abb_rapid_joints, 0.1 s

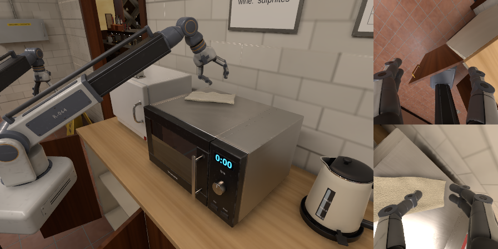R joints 62 117 267 -1 -82 30, 403 -835 1284, 25 -50 -83, -10 -86 50, 53, tips 0 -36 145, 12 35 147, -12 34 146. L joints 0 105 234 0 -105 90, 683 169 1098, 0 0 -100, 0 -100 0, 126, tips 0 75 145, 12 -74 147, -12 -74 147. Torso joints 668. Camera -491 -765 1520, 89 6 -46, 6 -100 -1
T_ROB_R: MoveAbsJ [61.8,116.7,267.0,-0.8,-82.4,29.8], vmax, fine, tool0;
T_ROB_R: g_MoveTo 53.2;
T_ROB_R: Set_thumb [0.0,-35.8,145.2];
T_ROB_R: Set_index [11.5,34.7,146.7];
T_ROB_R: Set_middle [-11.5,34.4,146.3];
T_ROB_L: MoveAbsJ [0.0,104.6,233.9,0.0,-104.7,90.0], vmax, fine, tool0;
T_ROB_L: g_MoveTo 126.1;
T_ROB_L: Set_thumb [0.0,75.2,145.4];
T_ROB_L: Set_index [11.5,-74.1,146.5];
T_ROB_L: Set_middle [-11.5,-74.1,146.5];
Set_torso [667.6];

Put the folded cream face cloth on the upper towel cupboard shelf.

T_ROB_R: MoveAbsJ [59.8,118.7,269.7,-1.0,-92.4,33.0], vmax, fine, tool0;
T_ROB_R: g_MoveTo 54.1;
T_ROB_R: Set_thumb [0.0,-36.1,145.2];
T_ROB_R: Set_index [11.5,35.1,146.7];
T_ROB_R: Set_middle [-11.5,35.3,146.2];
